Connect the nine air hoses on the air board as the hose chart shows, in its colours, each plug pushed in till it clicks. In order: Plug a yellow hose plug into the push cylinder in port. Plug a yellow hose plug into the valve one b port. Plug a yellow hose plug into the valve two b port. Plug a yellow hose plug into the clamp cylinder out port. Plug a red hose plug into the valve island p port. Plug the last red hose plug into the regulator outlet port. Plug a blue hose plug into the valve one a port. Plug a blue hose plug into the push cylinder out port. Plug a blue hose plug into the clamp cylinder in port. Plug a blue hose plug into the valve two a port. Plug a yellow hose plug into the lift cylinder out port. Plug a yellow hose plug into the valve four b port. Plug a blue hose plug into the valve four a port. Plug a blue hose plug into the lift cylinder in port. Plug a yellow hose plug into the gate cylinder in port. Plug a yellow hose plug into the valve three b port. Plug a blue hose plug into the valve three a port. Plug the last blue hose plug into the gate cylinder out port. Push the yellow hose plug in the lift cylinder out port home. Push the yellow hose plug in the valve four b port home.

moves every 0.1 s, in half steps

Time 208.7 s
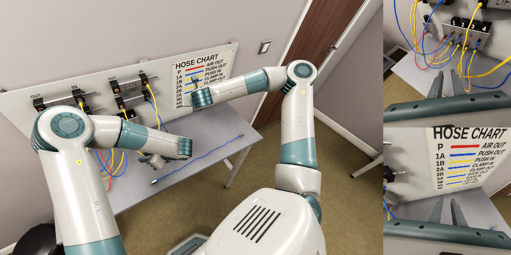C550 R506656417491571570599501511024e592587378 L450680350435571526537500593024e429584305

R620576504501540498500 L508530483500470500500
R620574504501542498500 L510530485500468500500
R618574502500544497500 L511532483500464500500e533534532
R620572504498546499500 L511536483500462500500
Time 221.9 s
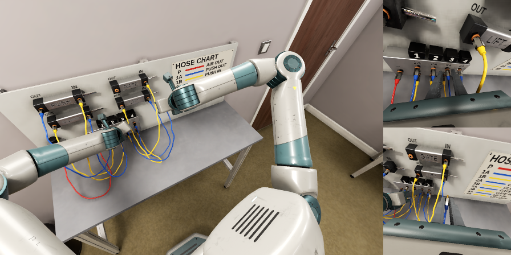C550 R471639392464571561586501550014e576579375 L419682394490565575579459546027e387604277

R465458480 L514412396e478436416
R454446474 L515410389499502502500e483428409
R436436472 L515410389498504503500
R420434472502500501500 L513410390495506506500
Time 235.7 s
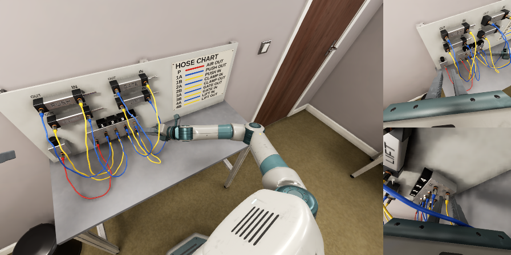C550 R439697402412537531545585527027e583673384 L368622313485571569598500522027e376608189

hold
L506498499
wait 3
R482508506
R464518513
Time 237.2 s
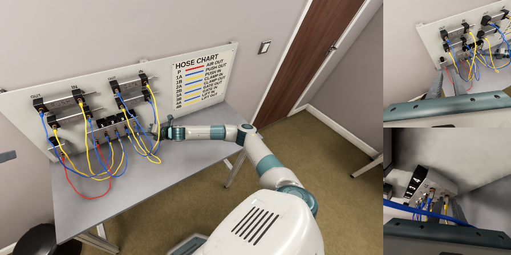C550 R430701405412537531545585527027e574675383 L368622313485571569598500522027e376608189

hold
hold
hold
hold
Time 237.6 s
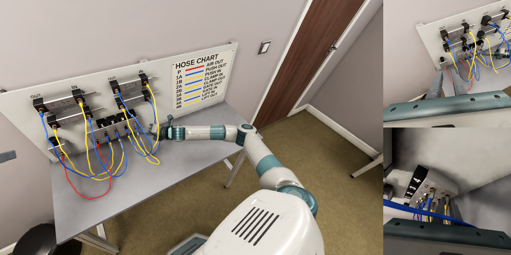C550 R430701405412536531545585527014e574675383 L368622313485571569598500522027e376608189

hold
R498498509
R493498518
hold
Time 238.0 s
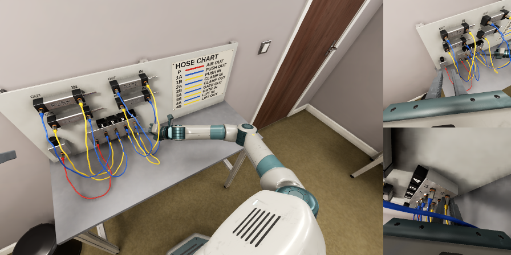C550 R430701405412537530544586527014e574674383 L369621313485571569598500522027e376608189

R493498518
hold
hold
R495498516503504500500
hold
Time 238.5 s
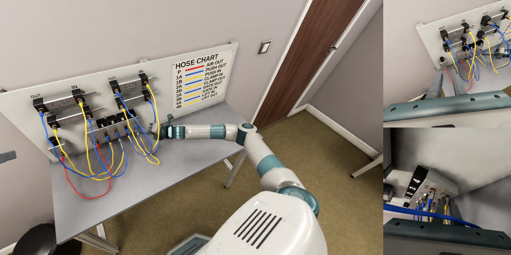C550 R430701405412537530545586526014e574674384 L369621313485571569598500522027e376607189

hold
hold
R496500512
R498500509502504501515
R498500509502504501513
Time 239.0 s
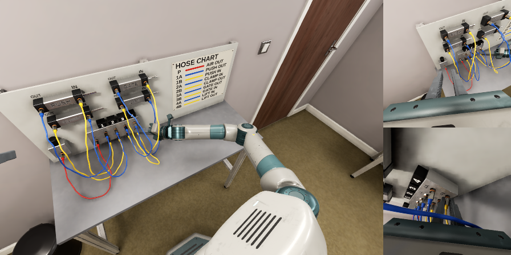C550 R430701405412537530545585527014e574674384 L369621313485571569598500522027e376607189

hold
hold
hold
hold
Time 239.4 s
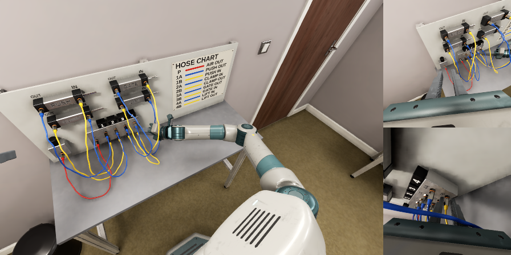C550 R430701406412537531545585526027e574675383 L368622313485571569598500522027e376607189

R501496498500500500500
R520488488
R540482478
R565472470
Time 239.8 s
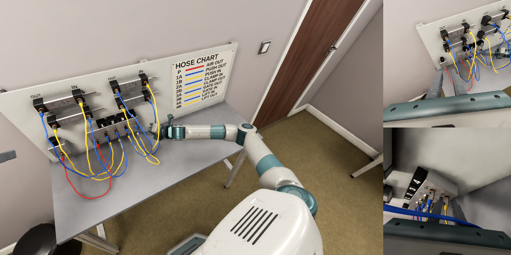C550 R431701405413537531545585526027e576674383 L368622313485571569598500522027e376608189

R583464466e576484501
R594456465e586476502
R593454467e587472500
R584460472e578474498
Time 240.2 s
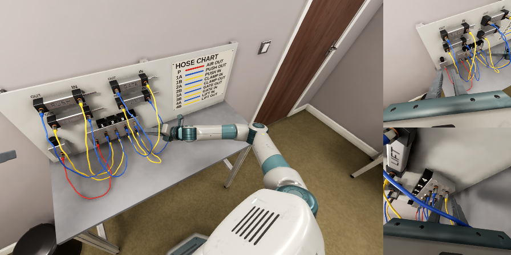C550 R445695400413537532545585526027e589672384 L369622313485571569598500522027e376607189

R567468480e562476499
R543480488
R522488495
hold
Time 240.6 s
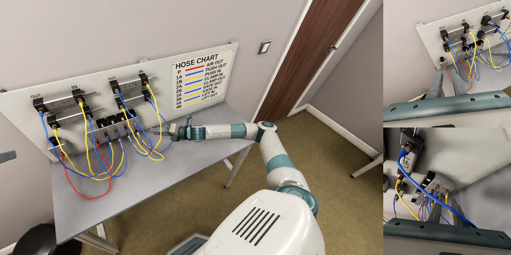C550 R454691397413537531545585526027e597669383 L369622313485571569598500522027e376608189

hold
hold
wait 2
R517498478
R535496456
